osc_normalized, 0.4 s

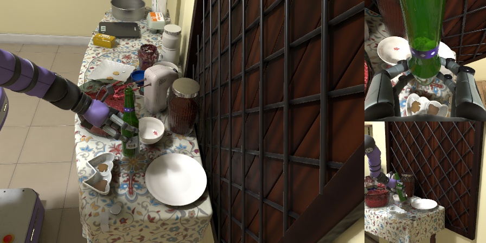R 590 -72 139, 78 -5 -63, 24 -90 37, 44, tips 19 -31 146, 18 30 146, -18 31 146, -18 -31 146. Camera 609 -669 769, 17 70 -69, 99 -13 11

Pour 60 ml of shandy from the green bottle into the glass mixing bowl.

[-0.043, 0.119, 0.134, -0.391, 0.075, 0.191, 0.53, 0.000, 0.000, 0.000, 0.000, 0.000, 0.000, 0.000, 0.000, 0.000, 0.000, 0.000, 0.000]
